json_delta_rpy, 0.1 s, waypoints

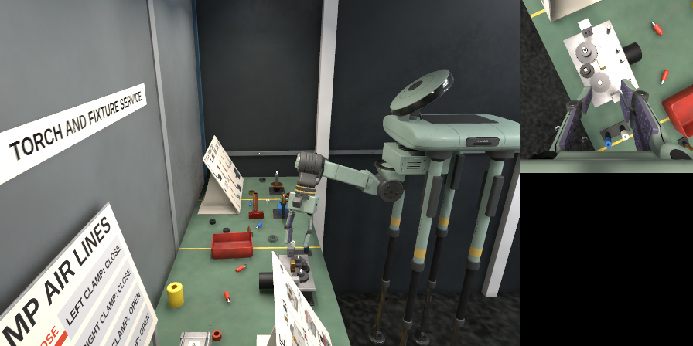R 667 441 144, 16 29 -94, 91 -42 3, 46. Base. Camera 784 1391 730, 0 -94 -35, -100 0 -1

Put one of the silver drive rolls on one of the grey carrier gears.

{"arm": {"position": {"x": 4.8, "y": -50.0, "z": 17.0}, "rotation": {"roll": 0.8, "pitch": -3.0, "yaw": -8.0}, "grip": 0.56}, "base": {"forward": -0.2, "left": -0.5, "turn_left": 0.0}}
